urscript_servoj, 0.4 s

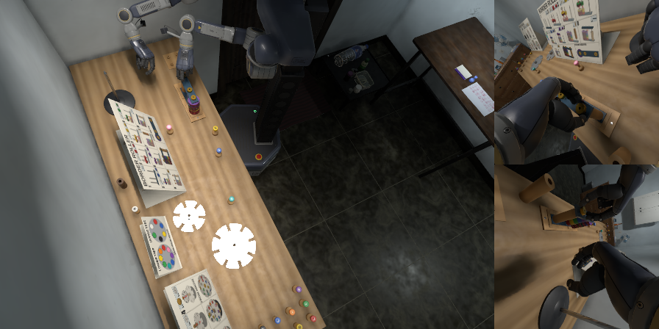R joints 6 72 -78 25 117 -87 -147, 584 -8 134, 25 44 -86, -86 50 0, 32, tips 15 23 124, 24 70 125, 6 71 126, -10 40 66, -22 39 60. L joints 91 -60 -101 82 -95 -95 87, 399 21 146, 0 0 -100, -18 -98 0, 32, tips 15 -23 124, 24 -70 126, 7 -70 126, -10 -40 66, -21 -39 60. Torso joints 651. Base. Camera 304 948 1393, -14 -34 -93, -99 6 13
servoj([0.1022, 1.2556, -1.3567, 0.4428, 2.0447, -1.5177, -2.5633]) # right
rq_move(170) # right
set_thumb([0.015, 0.023, 0.124]) # right
set_index([0.024, 0.070, 0.125]) # right
set_middle([0.006, 0.071, 0.126]) # right
set_ring([-0.010, 0.040, 0.066]) # right
set_little([-0.022, 0.039, 0.060]) # right
servoj([1.5938, -1.0396, -1.7587, 1.4362, -1.6634, -1.6497, 1.5232]) # left
rq_move(170) # left
set_thumb([0.015, -0.023, 0.124]) # left
set_index([0.024, -0.070, 0.126]) # left
set_middle([0.007, -0.070, 0.126]) # left
set_ring([-0.010, -0.040, 0.066]) # left
set_little([-0.021, -0.039, 0.060]) # left
set_torso([0.651])
set_base([0.000, 0.000, 0.0000])

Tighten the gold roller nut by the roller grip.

servoj([0.1071, 1.2547, -1.3576, 0.4526, 2.0438, -1.5154, -2.5589]) # right
rq_move(169) # right
set_thumb([0.016, 0.024, 0.124]) # right
set_little([-0.021, 0.039, 0.060]) # right
servoj([1.7989, -1.1410, -1.7220, 1.2095, -1.6980, -1.8474, 1.9958]) # left
set_base([0.000, 0.000, -0.0002])
